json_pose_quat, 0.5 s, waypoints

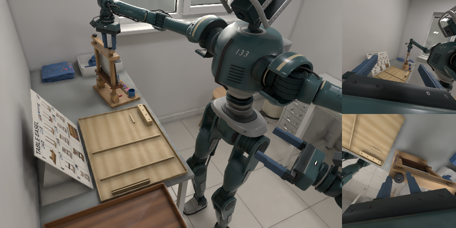R 400 -550 357, 0 1 -100, 61 -79 -1, 38. L 301 380 443, 34 -93 14, -94 -35 0, 110. Base. Camera 775 634 876, -43 -66 -61, -86 51 6
{"right": {"position": [0.400, -0.550, 0.357], "rotation": [0.003, -0.947, -0.322, 0.001], "gripper": 0.038}, "left": {"position": [0.301, 0.380, 0.443], "rotation": [0.430, 0.539, -0.375, 0.619], "gripper": 0.110}, "base": [0.000, 0.000, 0.000]}

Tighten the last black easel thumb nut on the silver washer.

{"right": {"position": [0.400, -0.551, 0.358], "rotation": [0.003, -0.810, -0.586, 0.002]}, "left": {"position": [0.302, 0.380, 0.443], "rotation": [0.433, 0.538, -0.378, 0.617]}}
